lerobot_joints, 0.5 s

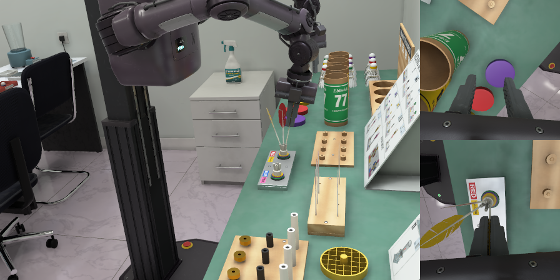R joints 105 1 -118 84 -68 30 73, 434 23 131, -21 -3 -98, 97 14 -21, 1. L joints 127 63 -126 115 -81 13 84, 425 308 206, 0 0 -100, -81 -59 0, 36. Torso joints 728. Camera 771 -1191 618, -41 83 -38, 91 40 -11
{"right_j1.pos": 105.4, "right_j2.pos": 1.0, "right_j3.pos": -117.8, "right_j4.pos": 83.7, "right_j5.pos": -67.7, "right_j6.pos": 29.7, "right_j7.pos": 73.4, "right_grip.pos": 1, "left_j1.pos": 126.6, "left_j2.pos": 63.2, "left_j3.pos": -126.0, "left_j4.pos": 115.4, "left_j5.pos": -80.7, "left_j6.pos": 12.7, "left_j7.pos": 84.2, "left_grip.pos": 33, "t1.pos": 728.3}

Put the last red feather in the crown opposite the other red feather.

{"right_j1.pos": 106.6, "right_j2.pos": 1.0, "right_j3.pos": -117.2, "right_j4.pos": 83.4, "right_j5.pos": -68.7, "right_j6.pos": 30.9, "right_j7.pos": 72.9, "right_grip.pos": 22, "left_j1.pos": 126.6, "left_j2.pos": 63.2, "left_j3.pos": -126.0, "left_j4.pos": 115.5, "left_j5.pos": -80.7, "left_j6.pos": 12.7, "left_j7.pos": 84.2, "left_grip.pos": 33, "t1.pos": 728.4}
